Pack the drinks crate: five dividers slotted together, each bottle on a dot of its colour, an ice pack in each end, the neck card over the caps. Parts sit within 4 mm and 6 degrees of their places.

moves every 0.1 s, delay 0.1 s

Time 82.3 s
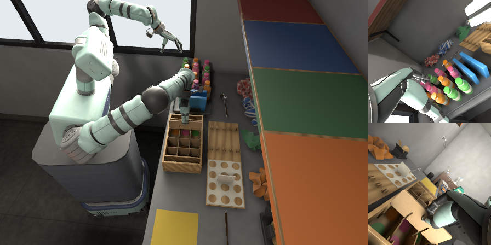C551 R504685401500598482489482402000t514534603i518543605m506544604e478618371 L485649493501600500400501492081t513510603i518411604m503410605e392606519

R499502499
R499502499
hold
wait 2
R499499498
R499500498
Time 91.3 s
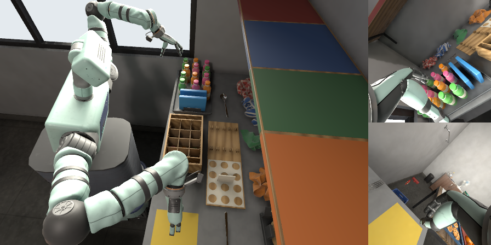C551 R497677286498599487491486401011t513527605i518551605m503552605e443615274 L486649482501600500400501492081t513510603i518411604m503410605e393606509

hold
hold
hold
hold
hold
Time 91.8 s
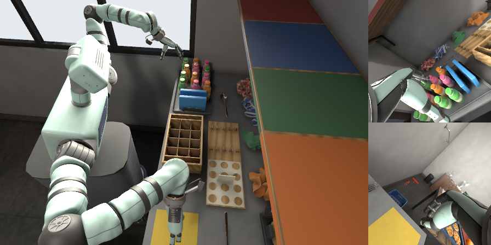C551 R498676283499599486491486401011t513527605i518551605m503552605e444615268 L486649478501600499400501492081t513510603i518411604m503410605e393606503

hold
hold
hold
Lm500501500
L499501501500502500500t500494501i500506501m500506500
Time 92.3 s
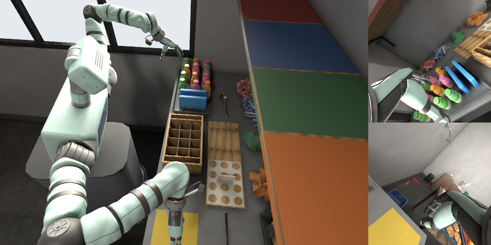C551 R498677282498599487491486401011t513527605i518551605m503552605e444615267 L486649477501600500400501492081t513510603i518411604m503411605e393606503

L501502500500505500500t500489501i500511501m500512500
L503505501500509500500t500489501i500512501m500512500
L505508502500513500500t500488500i500511500m500512500
L505509502500515500500t500488500i500511500m500512500
L505510502500516500500t500498500i500500499m500501500
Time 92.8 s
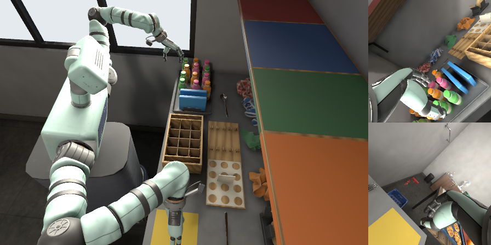C551 R498677281498599487491487401011t513527605i518551605m503552605e444615267 L488652477500600500400500508059t513497605i518425606m504425605e396611507

L505510502500516500500t500491500i500506500m500504500
L505509502500516499500t500498500i500502500m500502500
L505510502500517499500t500496500i500506500m500505500
L505510502500517500500t500497500m500502500
L506510502500516500500t501484498i500511499m500505499
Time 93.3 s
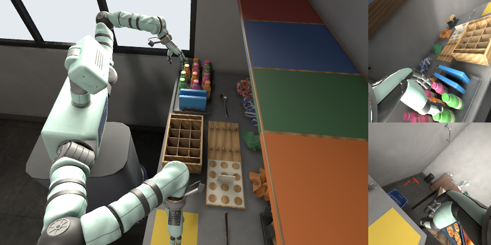C551 R498677281499599487491487401011t513527605i518551605m503552605e444615267 L492658478501600500408501540046t513490605i518432605m504431605e401619512

L506510502500516500500t500498500i500502500m500501500
L505510502500516500500t500488498i500508499m500506499
L505510502500516500500t499507500i500495500m500500501
L505511501500515500500
L505512501500513500500
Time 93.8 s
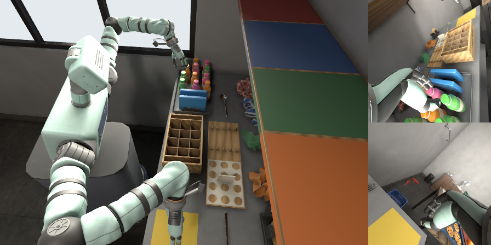C551 R498677281499599487491487401011t513527605i518551605m503552605e444615267 L495665480500600499425501566033t513482604i518437605m504435605e409626516

L504515501500509500500m500499500
L504518500500505500500
L503519500
L503519501
L502514500
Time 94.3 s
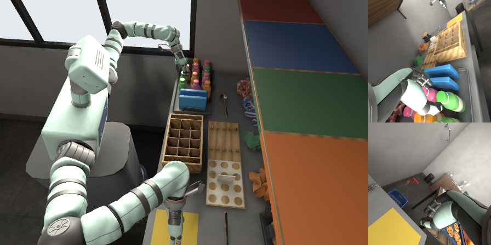C551 R498677282498599487491487401011t513527605i518551605m503552605e444615267 L498675480500600498434501575042t512488604i518433605m504434606e414633517

L500509500
hold
L499499500
hold
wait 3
L498497499
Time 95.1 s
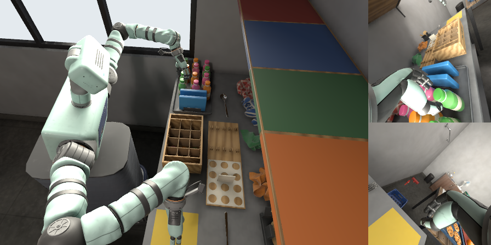C551 R498677282498599487491486401011t513527605i518551605m503552605e444615267 L499679480500600499433501575042t512488604i518433605m504434606e415634518

hold
hold
hold
L499500500
L499503499501500499500
L500506499
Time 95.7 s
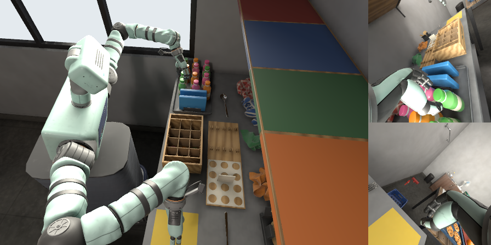C551 R498677282498599487491486401011t513527605i518551605m503552605e444615267 L499679480500600499433501575042t512488604i518433605m504434606e415634518

L501508498
L501509499
L500509499
L499508499
L499505500
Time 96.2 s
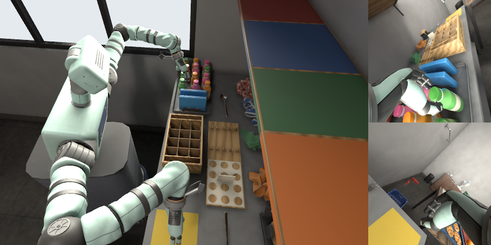C551 R498677282498599487491486401011t513527605i518551605m503552605e444615267 L500684479501600499434501575042t512488604i518433605m504434606e416636518

L499502500
hold
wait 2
Lt500494501i500505501m500505500
hold
Lt500495500i500505500m500506499
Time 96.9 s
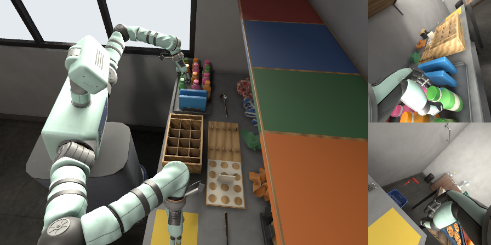C551 R498677281498599487491486401011t513527605i518551605m503552605e444615267 L500686479501600499433501575041t512487604i518434605m504434606e416637518

Lt500495500i500506500m500506500
Lt500495500i500507500m500505500
Lm500505500
Lt500495500i500506500m500505500
Lt500500499i500501500m500505500
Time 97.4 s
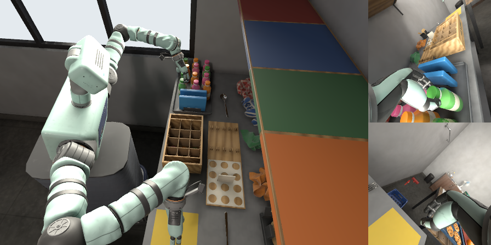C551 R498677281498599487491486401011t513527605i518551605m503552605e444615267 L500686479501600499433501575024t512480605i518443606m504444605e416637518

Lt501493498i500506498m500501499
Lt502481495i499513496m500504498
Lt503470489i499519493m500507496
Lt504468487i499521492m500509496
Li499522491m500510496
L498496500
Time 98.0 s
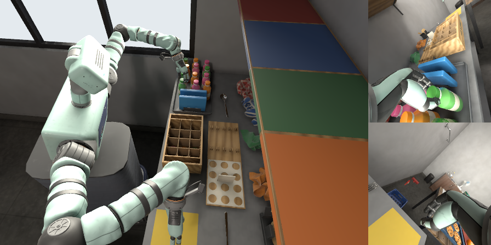C551 R498677282498599487491486401011t513527605i518551605m503552605e444615267 L500686479501600499433501575021t512478604i518444606m503445605e416637518

L498494500m501509497
L499487499
L498477500
L498467500
L499461500t502470487
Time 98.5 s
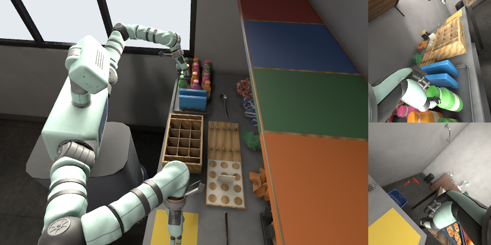C551 R498677282498599487491486401011t513527605i518551605m503552605e444615267 L500679480501600499433501575021t514478604i515444605m503446605e416635518

L499459499
L500459497
L500465490
L501474477
L500484465t501470487
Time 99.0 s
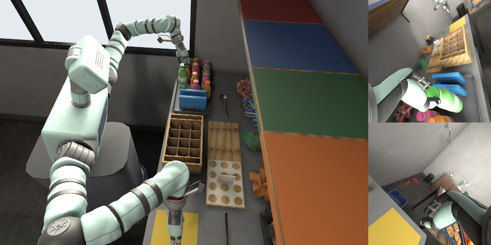C551 R498677282498599487491486401011t513527605i518551605m503552605e444615267 L500659476501600499433501575021t513478604i515444605m503446605e419635517

L498493455
L497497451500501500500e526505493
L498497449
L499497448
L500499447
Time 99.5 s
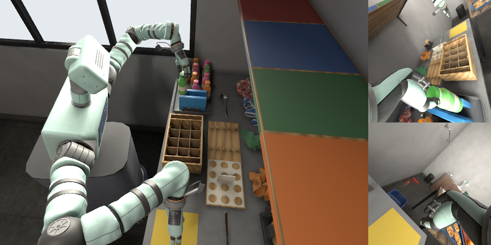C551 R498677281499599486491486401011t513527605i518551605m503552605e444615267 L501656451500600500434500575021t512478604i515444605m503446605e433637514

L500499447
L499498447
L499498448
L499498448
L500498448
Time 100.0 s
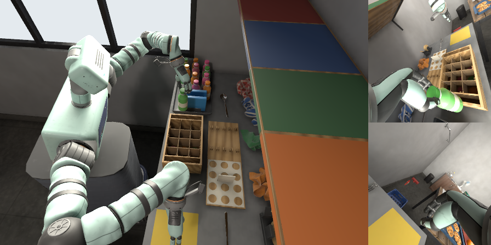C551 R498677281498599487491486401011t513527605i518551605m503552605e444615267 L501656418500600500434500575021t512478604i515444605m503446605e458637498

L501498449
L501499450
L501499450t501470488
L500499451
L499500453
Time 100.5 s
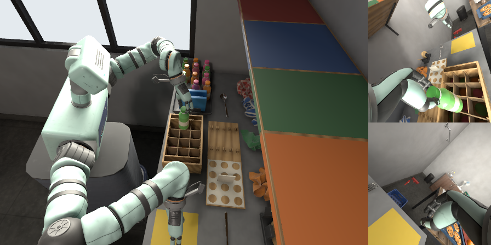C551 R498677281498599487491486401011t513527605i518551605m503552605e443615267 L503656390500600500434500575021t510478604i515444605m503446605e473633476

L499503458
L499508466
L498511473t505470488
L498512479
L499511485
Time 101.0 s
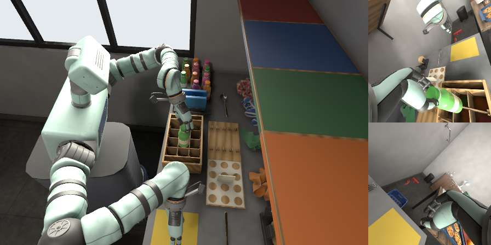C551 R498677281498599487491487401011t513527605i518551605m503552605e444615267 L503660372500600500434500575021t508478604i515444605m503445605e478633462

L499507490
L499502494t507470488m501510496
hold
L499499501
hold
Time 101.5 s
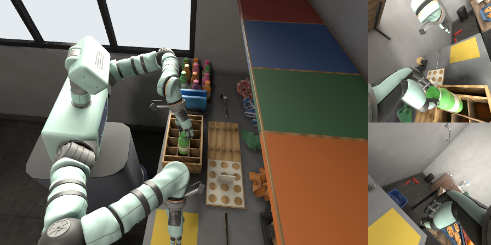C551 R498677281498599487491487401011t513527605i518551605m503552605e443615267 L503664368500600500434500575021t510478604i515444605m503446605e480635458

hold
hold
hold
L499498502
hold
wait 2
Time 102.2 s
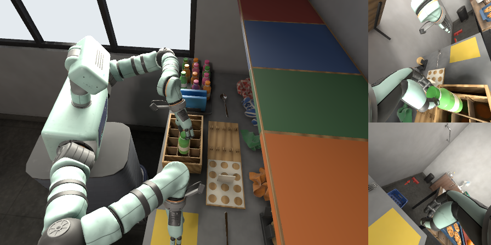C551 R498677281498599487491487401011t513527605i518551605m503552605e443615267 L503664368501600500434501575021t510478604i515444605m503446605e480635458

L498498501e501505499
L498499501
L497500501
L496502501499499500500
L497504500t506470488m500509496
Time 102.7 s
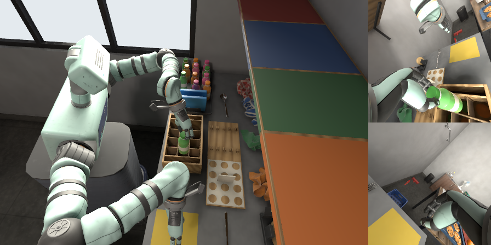C551 R498677281498599487491487401011t513527605i518551605m503552605e444615267 L503664368501600500434501575021t510478604i515444605m503446605e480636458

L497506500
L498509501
L499510501
L499512501
L498513501
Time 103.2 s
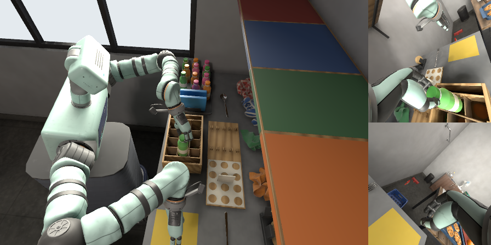C551 R498677281498599487491487401011t513527605i518551605m503552605e444615267 L502669368501600499433501575021t511478604i515444605m503446605e480639459

L498515501
L499516502
L499515502
L499515501
L499512500
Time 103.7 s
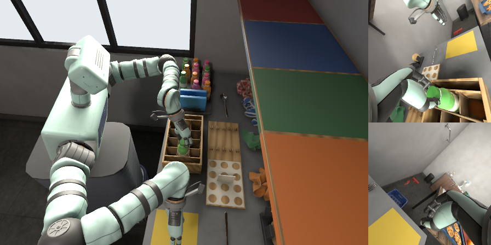C551 R498677281498599487491487401011t513527605i518551605m503552605e443615267 L502680368501600499433501575021t512478604i515444605m503446605e481647460

L499509500
L498506501
L498503501
hold
hold
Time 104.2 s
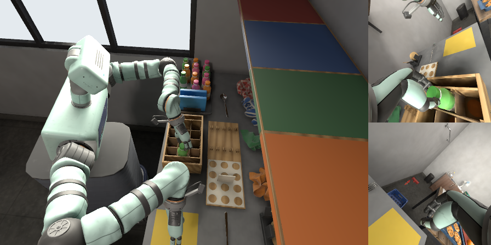C551 R498677281498599487491487401011t513527605i518551605m503552605e443615267 L502684368501600499433501575020t512478604i515444605m503446605e481649460

hold
L498499501t502484496i501512497m500504499
Lt499500500i500501500m500501500
L499498501t500501500i500499500m500499500
Lt500501500i499498500m500498500
Lt500501500i499498500m500497500
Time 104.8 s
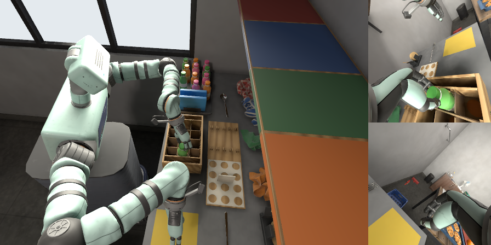C551 R498677281498599487491487401011t513527605i518551605m503552605e444615267 L502684368501600499433501575024t511481605i516443606m502446605e481649460

Lt500502500i499498500m500497500
Lt501508499i501492499m501491500
Lt501508499i502490499m501490500
Lt501506500i502493500
Lt501502500i502498500
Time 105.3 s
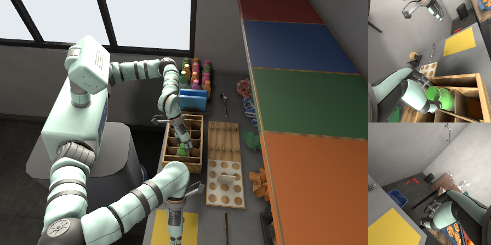C551 R498677281498599487491487401011t513527605i518551605m503552605e444615267 L502684368501600499433501575040t512487604i516434605m503436605e481649460

hold
Li501501500
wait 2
L499494501
L499488502
L499480502
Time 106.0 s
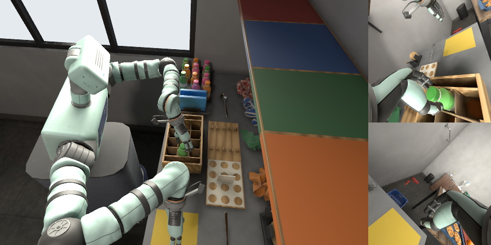C551 R498677281498599487491487401011t513527605i518551605m503552605e444615267 L502684368501600499433501575042t513488604i518433605m503433605e481649460

L499474504
L500476515
L502482527
L505489539
L508495549
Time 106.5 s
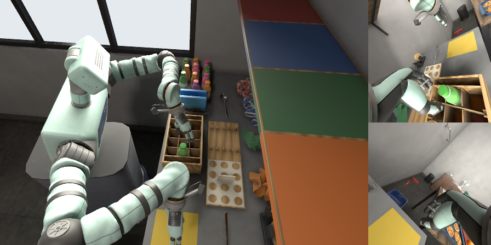C551 R498677281498599487491487401011t513527605i518551605m503552605e444615267 L502673374501600499433501575042t513488604i518433605m503433605e479642465

L508498553e483511542
L508499553
L508500553
L508500554
L509499554
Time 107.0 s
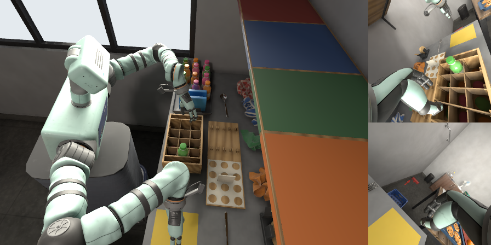C551 R498677281498599487491487401011t513527605i518551605m503552605e443615267 L507672405501600498434502575042t513488604i518433605m503433605e465646492

L510499553
L510499554
L510498554
L510498554
L510499554
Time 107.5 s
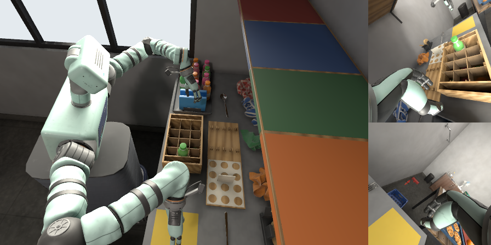C551 R498677281498599487491487401011t513527605i518551605m503552605e443615267 L512672432501600498434502575042t513488604i518433605m503433605e452647505

L509498554
L508498553
L507499552
L507501550
L506506541501500500500
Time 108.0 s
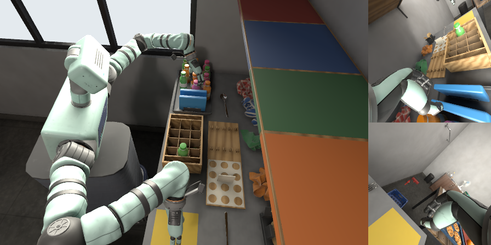C551 R498677281498599487491487401011t513527605i518551605m503552605e444615267 L517672462501600498434502575042t513488604i518433605m503433605e440647512

L505511529
L502517516
L500521505
L499519501
L499515500
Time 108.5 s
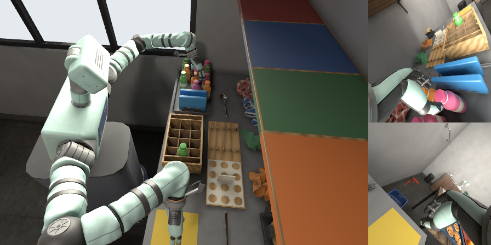C551 R498677282498599487491487401011t513527605i518551605m503552605e444615267 L520680476500600499434501575042t513488604i518433605m503433605e437650514

L499510499
L498505499
hold
hold
hold
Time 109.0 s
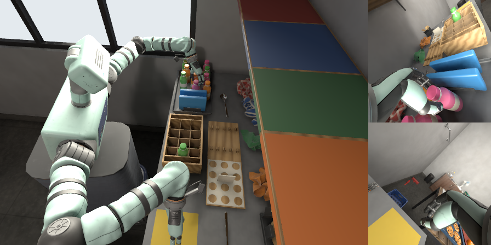C551 R498677281498599487491487401011t513527605i518551605m503552605e444615267 L520686476500600499434501575042t513488604i518433605m503433605e436652514

hold
hold
L499499499
L499499498
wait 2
L499498500
hold
L498498500
L497498501
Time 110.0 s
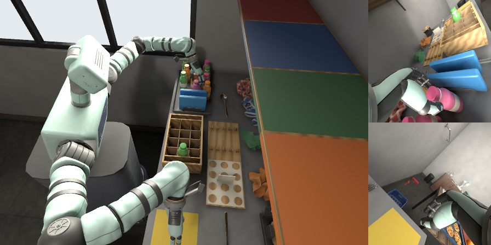C551 R498677281498599487491486401011t513527605i518551605m503552605e444615267 L520686476500600499434501575042t513488604i518433605m503433605e437652514

L497498501
L497497501
hold
hold
hold
